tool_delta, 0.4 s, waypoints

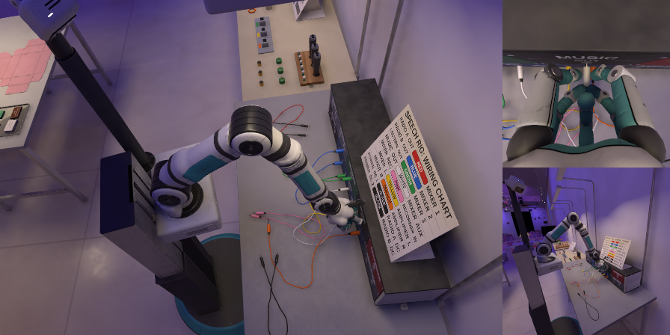R 214 1241 525, 48 87 4, -66 39 -64, 21, tips 0 -25 147, 24 -8 147, 4 8 142, 12 -17 93, -8 -1 143. Base. Camera 2225, -11 84 53, 99 13 0

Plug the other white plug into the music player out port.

R502496501500500500496t500500500i500500500m498495496r500500500l505500497 B500500500
